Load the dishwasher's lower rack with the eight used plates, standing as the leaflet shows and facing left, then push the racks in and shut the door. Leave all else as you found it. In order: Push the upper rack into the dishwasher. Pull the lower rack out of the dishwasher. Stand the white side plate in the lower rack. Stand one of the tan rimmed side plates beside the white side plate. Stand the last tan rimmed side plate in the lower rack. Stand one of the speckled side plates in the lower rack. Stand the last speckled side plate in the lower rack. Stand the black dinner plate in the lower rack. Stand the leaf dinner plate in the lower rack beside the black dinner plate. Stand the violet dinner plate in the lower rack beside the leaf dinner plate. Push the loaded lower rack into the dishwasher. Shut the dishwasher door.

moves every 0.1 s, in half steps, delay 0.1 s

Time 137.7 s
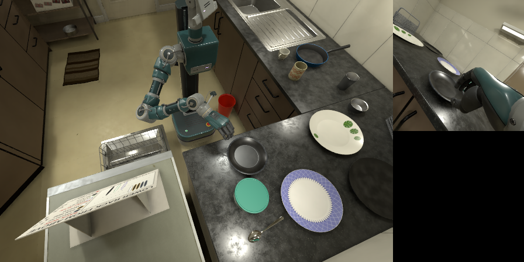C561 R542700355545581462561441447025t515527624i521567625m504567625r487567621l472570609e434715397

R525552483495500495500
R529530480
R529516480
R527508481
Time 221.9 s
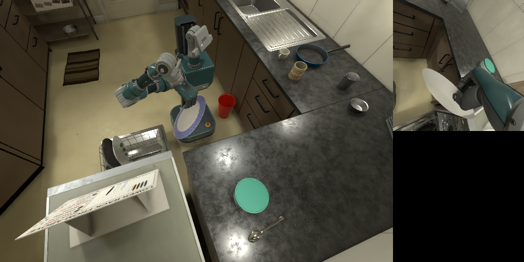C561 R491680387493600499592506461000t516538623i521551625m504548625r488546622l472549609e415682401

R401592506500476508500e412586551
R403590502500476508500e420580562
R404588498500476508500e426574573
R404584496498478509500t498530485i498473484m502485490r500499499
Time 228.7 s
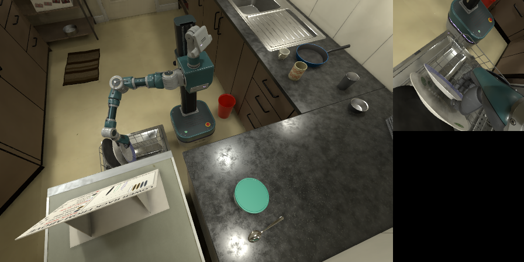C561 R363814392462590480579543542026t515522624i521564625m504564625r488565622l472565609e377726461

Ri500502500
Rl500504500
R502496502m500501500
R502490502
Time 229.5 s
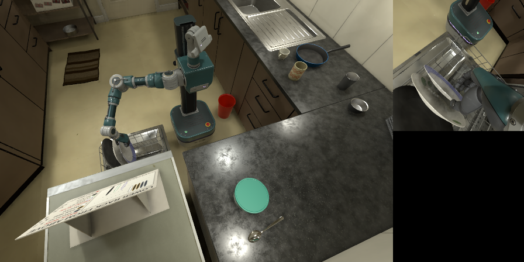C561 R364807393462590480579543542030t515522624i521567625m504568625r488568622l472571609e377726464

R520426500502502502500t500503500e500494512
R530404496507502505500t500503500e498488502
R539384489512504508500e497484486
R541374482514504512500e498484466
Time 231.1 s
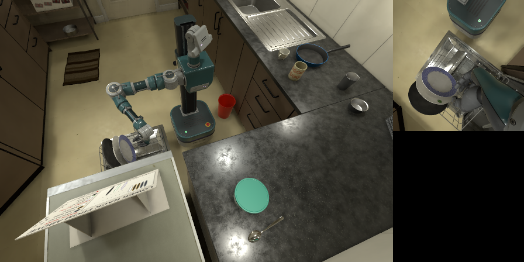C561 R402781384417554487546580539018t515531624i521564625m504565625r487564622l472567609e381716436

R513604561479484518500t499500502i500498501m500496501r500497500l500497500
R505588568481482516500t499495503i500500502m500497501
R497572572482480512500t500501500i501500500m500499500r500497500l500498500
R492560575485480509500t501514495i500492497m500495498
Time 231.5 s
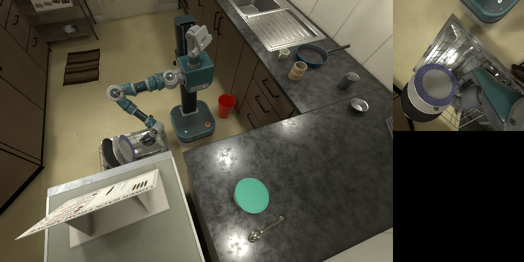C561 R404801396413539470530590531012t515533625i521561626m504561626r487561622l473563609e382717434

R486550576487480507500t500503500i500498500m500499500r500497500l500498500
R481544575489478504500t500506498i500496499m500498499
R480538575491476504500t499494502i500503501m500500501l500498500
R478532575492476501500t500501500i500499500m500499500
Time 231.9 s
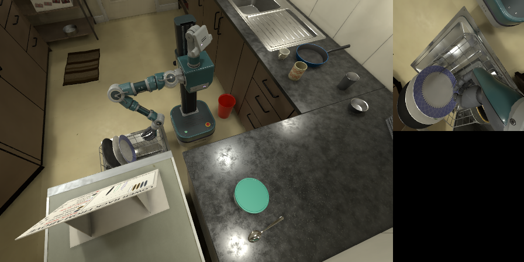C561 R401812411417531453521594526002t515540623i521557624m504558625r487558622l473561609e381717435

R476528576496476499500t501508497i500496499m500497499r500498500l500498500
R472526577498476498500t500499501i500498501m500498500
R470526577498474498500t501506498i500498499m500498499r500496500l500495500
R468526577499470496500t499495502i500501501m500500501l500497500
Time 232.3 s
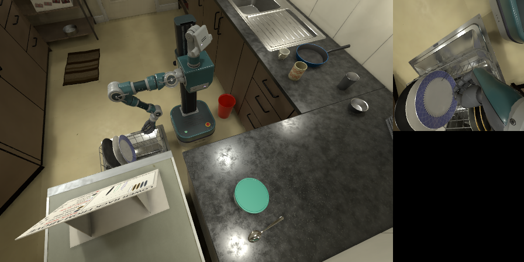C561 R396818427427530438517595526000t515542623i521555625m504556624r487556622l473559609e381716437

R464528578503468493500t500500502i500496501m500496501r500495499l500495500
R460532579506466491500t500499502i500498501m500497501
R454542582508462488500t500503500i500495499m500495500r500497500
R451552585512456488500t501511496i499492497m500497498
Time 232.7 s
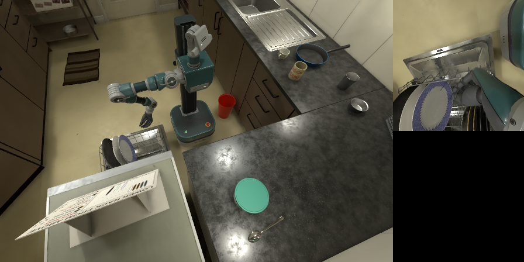C561 R388824443445534424515594532000t515541625i521553626m504553625r487552621l473554610e381718436

R450558581516456487500t503523490i499486495m501494497e507558495
R454556570516462487500t505534480i498479490m501492495e501546514
R461546554514470489500t506538477i498476488m501490495e498534523
R471532538511478494500e499524516
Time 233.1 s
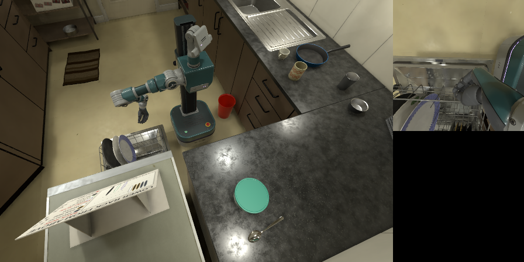C561 R379836457473546415512589544000t514547622i522552626m504551624r487551622l473553610e382729435

R483520519506488497500t507533479
Rt507533479
R500500500502500500500
hold
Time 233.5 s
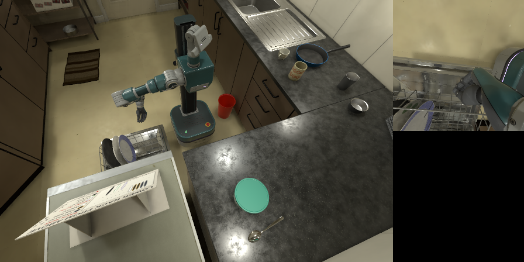C561 R376840461481549415511587548000t513549622i521552626m504551625r487551622l473553610e382733437

Rt507531480i498477488
Rt507530481 B501500500
R500498500t507531480 B506501504
B512503508
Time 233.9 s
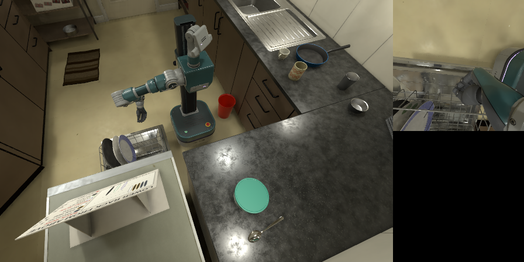C561 R376840461481550416511587549000t514549622i521552626m504551625r487551622l473553610e382732437

Rt507532480i497476488 B514503510
B509502506
Rt507531480i497477488
Rt506528483i497479490m500490495
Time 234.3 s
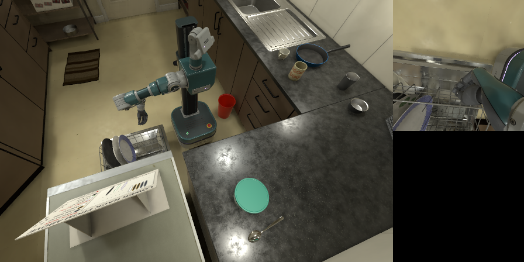C561 R380840454482550415510587549000t514550622i522551626m504551625r487551622l473553609e386732430

hold
Rt506527484i497480490m501491495
Rt505521489i498483492m502493497
hold
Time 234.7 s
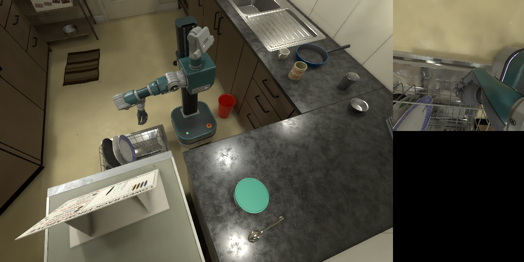C561 R379840455482550415510587549000t513550622i521551626m503551624r487551622l473553609e386732431

Rt506525486i498481491m502492496
Rt506524486i498482491
Rt506526486i498481491
Rt506529483i498479490m501491495
Rt507532480i498476488m501490494
R503504493t506529482i498478489m500490495
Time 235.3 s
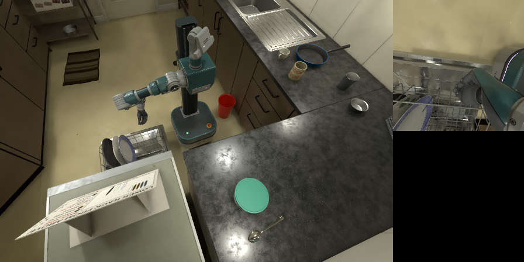C561 R379840455482550415510587549000t514550622i521552626m504551625r487551622l473553609e386732431

R505510485i497477489
R511518470t506530481i497477488
R514526457t506524486i498481491m502492495
R517530452t505518491i498486494m503493497
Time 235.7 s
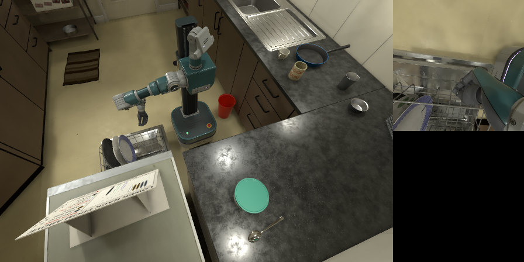C561 R380842452483550415510587549000t513552621i522549625m502551625r487551622l473553610e386732430

R519528452t506521488i498485493m502492496
R517518458t507526484i499481491m501489495
R515508459t508522488i502485493m501490495
R513502463t507520489i500486493
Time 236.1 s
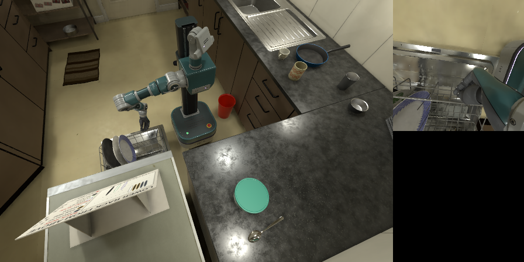C561 R384848442482550415510587549000t511551621i519548625m502553626r487551622l473553609e387732429

R516498464t506518491i499488494m503492496
R519498460t507521488i499486493m502491495
R518498454t506524486i497486493m502490495
R522498445t505525484m501489494l496499500
